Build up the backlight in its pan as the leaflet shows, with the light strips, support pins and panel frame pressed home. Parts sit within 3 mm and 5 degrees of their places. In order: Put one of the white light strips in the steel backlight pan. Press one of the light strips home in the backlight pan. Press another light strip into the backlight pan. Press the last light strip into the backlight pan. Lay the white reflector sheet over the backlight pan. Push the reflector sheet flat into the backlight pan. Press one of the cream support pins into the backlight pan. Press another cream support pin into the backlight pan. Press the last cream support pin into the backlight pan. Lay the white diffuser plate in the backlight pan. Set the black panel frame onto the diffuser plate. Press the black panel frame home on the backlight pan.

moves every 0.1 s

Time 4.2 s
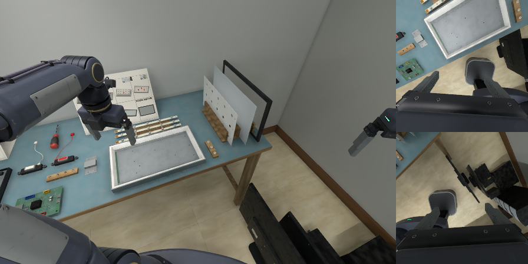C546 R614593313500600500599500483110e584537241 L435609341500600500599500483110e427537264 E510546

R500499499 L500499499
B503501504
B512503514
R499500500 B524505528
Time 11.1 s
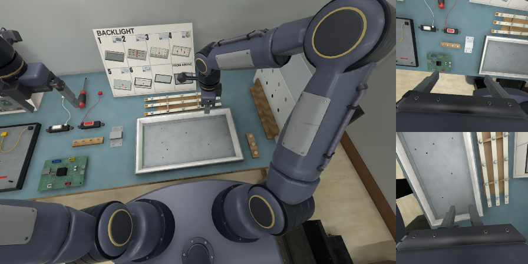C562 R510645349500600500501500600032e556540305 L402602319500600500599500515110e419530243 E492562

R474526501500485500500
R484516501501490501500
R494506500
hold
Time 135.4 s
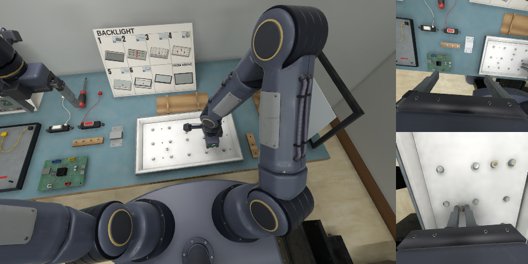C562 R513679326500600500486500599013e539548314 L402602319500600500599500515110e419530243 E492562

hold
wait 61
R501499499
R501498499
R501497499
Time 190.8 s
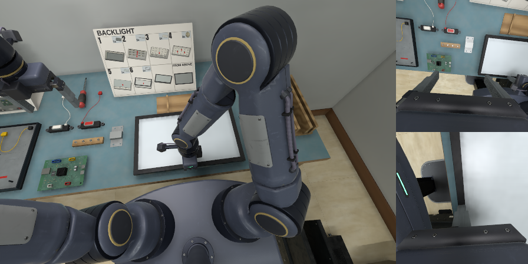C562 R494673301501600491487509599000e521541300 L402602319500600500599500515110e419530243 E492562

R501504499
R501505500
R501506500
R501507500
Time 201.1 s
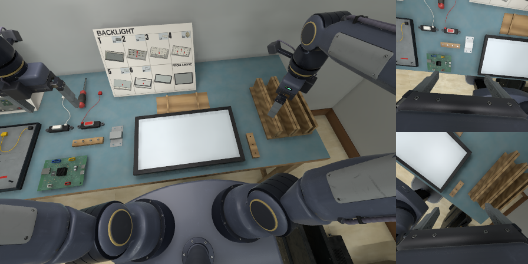C562 R566614333500600500561500579110e578530259 L402602319500600500599500515110e419530243 E492562

R500500499
hold
hold
R499500499
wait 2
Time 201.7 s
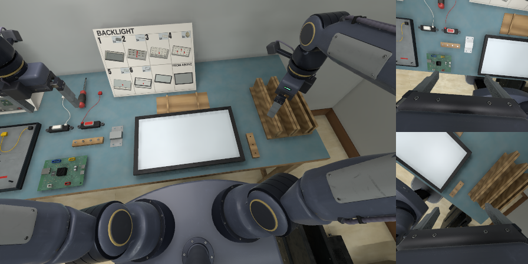C562 R565615333500600500561500580110e578530260 L402602319500600500599500515110e419530243 E492562

hold
hold
hold
hold
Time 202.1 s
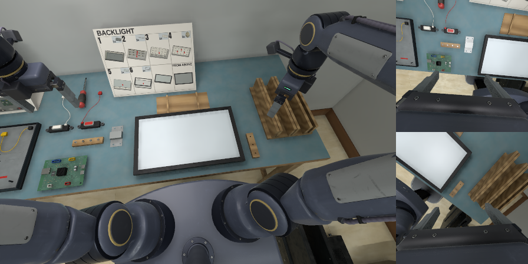C562 R565615333500600500561500580110e578530260 L402602319500600500599500515110e419530243 E492562

hold
hold
hold
hold
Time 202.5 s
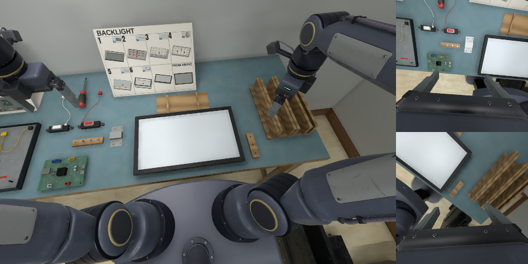C562 R565615333500600500561500580110e578530260 L402602319500600500599500515110e419530243 E492562

done
